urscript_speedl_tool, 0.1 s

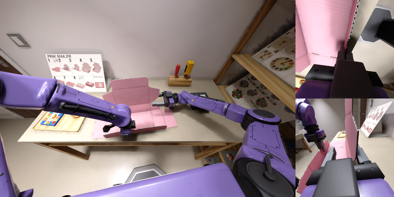R 35 486 397, -100 -1 -10, -10 -4 99, 61. L -108 566 221, 1 100 5, 16 5 -99, 7. Base. Camera 618, 0 77 64, 100 0 0

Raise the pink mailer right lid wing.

speedl(in_tool([-0.004, 0.046, 0.005, 0.02, -0.03, 0.22]), a=5) # right
rq_move(51) # right
speedl(in_tool([0.000, -0.001, 0.000, -0.12, 0.00, 0.01]), a=5) # left
rq_move(255) # left
set_base([0.000, 0.000, 0.00])
